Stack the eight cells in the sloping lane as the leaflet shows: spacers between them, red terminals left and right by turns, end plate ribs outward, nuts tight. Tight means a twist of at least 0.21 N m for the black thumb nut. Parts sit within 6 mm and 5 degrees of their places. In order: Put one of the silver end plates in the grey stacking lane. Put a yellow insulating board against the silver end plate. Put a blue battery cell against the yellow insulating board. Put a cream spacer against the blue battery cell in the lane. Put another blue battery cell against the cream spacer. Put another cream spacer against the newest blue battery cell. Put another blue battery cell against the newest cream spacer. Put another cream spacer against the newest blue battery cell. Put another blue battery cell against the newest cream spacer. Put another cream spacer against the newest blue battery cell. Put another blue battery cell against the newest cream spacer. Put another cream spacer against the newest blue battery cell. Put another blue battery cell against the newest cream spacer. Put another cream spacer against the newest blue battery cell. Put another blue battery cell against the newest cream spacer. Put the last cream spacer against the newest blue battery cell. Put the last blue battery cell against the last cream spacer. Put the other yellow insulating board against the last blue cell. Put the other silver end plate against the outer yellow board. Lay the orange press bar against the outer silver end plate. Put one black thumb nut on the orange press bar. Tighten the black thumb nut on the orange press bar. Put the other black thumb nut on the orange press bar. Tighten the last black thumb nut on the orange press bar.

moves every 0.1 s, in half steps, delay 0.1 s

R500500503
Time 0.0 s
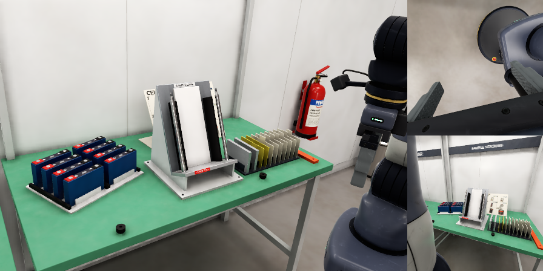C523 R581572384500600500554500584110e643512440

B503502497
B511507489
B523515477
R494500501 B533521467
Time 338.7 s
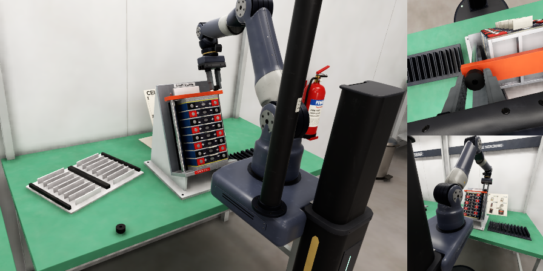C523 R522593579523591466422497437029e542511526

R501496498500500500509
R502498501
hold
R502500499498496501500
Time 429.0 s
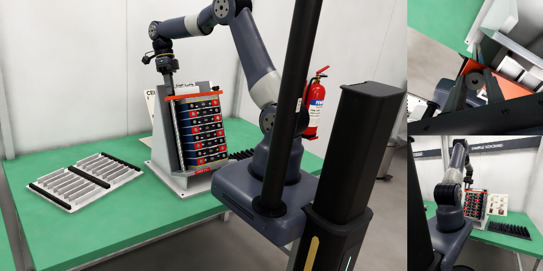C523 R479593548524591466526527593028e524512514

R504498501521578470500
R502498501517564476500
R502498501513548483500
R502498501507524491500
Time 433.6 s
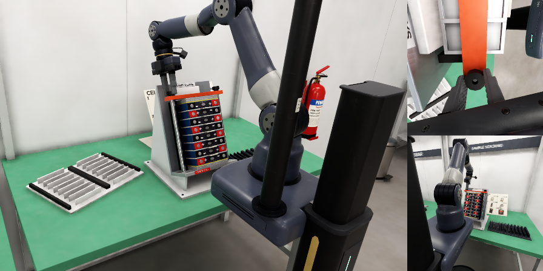C523 R479593548524591467572461443028e524512513

hold
R502498499501504498518
hold
hold
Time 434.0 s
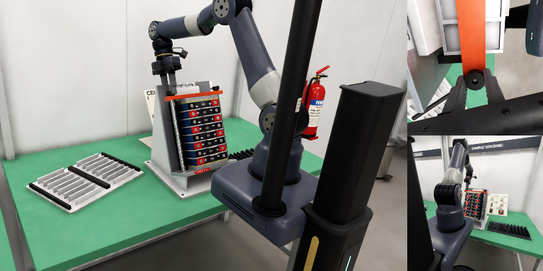C523 R479593548524591467571460442033e524512513

hold
hold
hold
R501490502
R498480506
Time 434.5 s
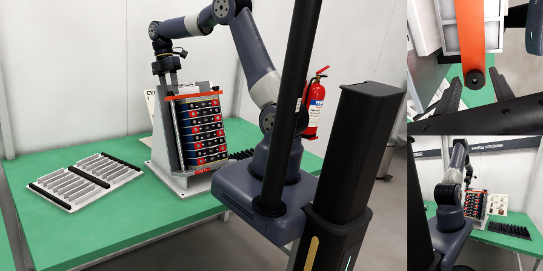C523 R479593548524591466570460441046e524512513

R493466510
R490454512501498502506
R489446501501494502500
R490444483500490500511
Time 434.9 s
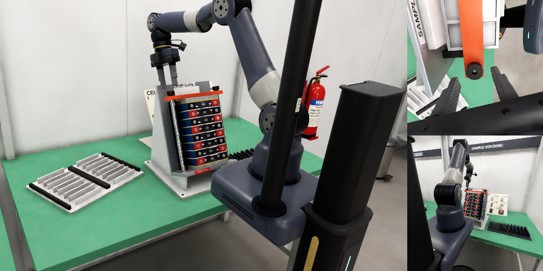C523 R477585551523592467571461441052e524512514

R488454461500486500500
R486464444502484501511
R488472430502484501500
R488480424500484500509
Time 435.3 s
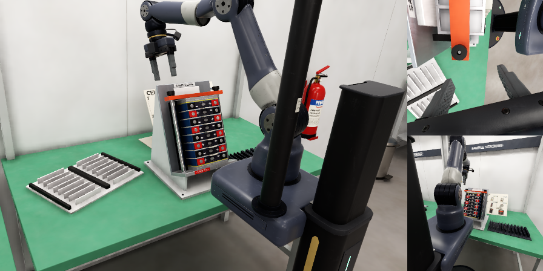C523 R474576541527592471577462449072e524509508

R487486426498486499500
R487488428498486499500
R487488428498486499500
R487486426500486500500
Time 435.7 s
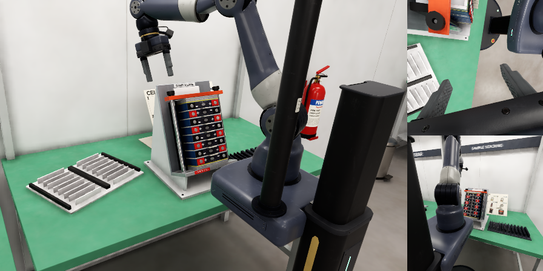C523 R471573525530592474582461458080e525505499

R489486428500486500500
R491486435498486499500
R494492453498490499500
R496494468
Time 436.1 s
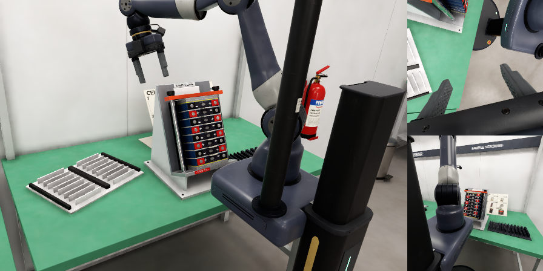C523 R468570511533591477586460467080e525503492

R501494482499498502500
hold
hold
hold
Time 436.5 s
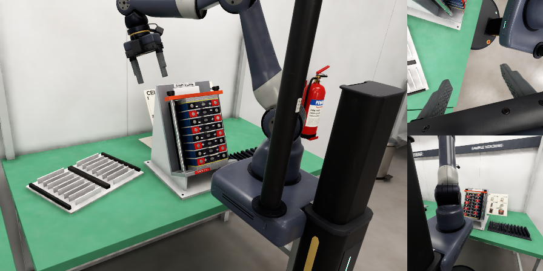C523 R468570508533592477586461468080e526502490

hold
hold
R501500502
hold
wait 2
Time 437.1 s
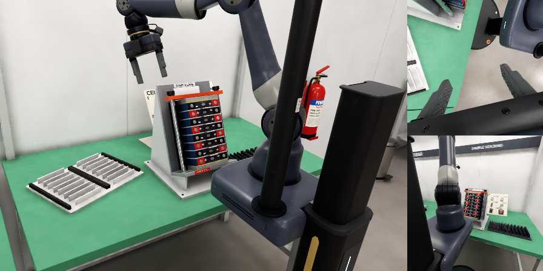C523 R467570508533591477586461468080e526502490

hold
hold
hold
hold
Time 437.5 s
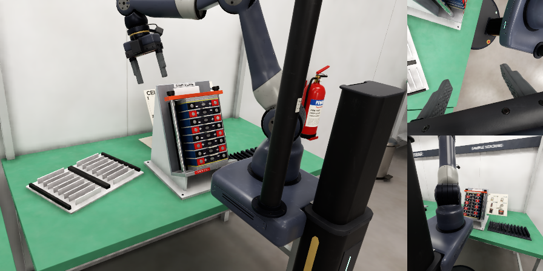C523 R468570508533592477586461468080e526502490

hold
hold
hold
hold
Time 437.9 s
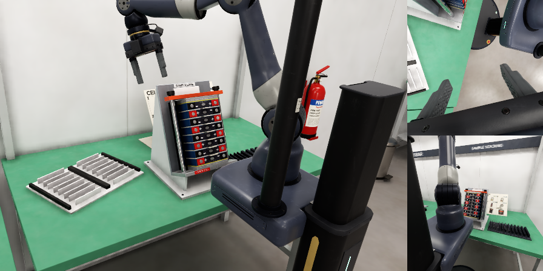C523 R468570508533592477586461468080e526502490

done
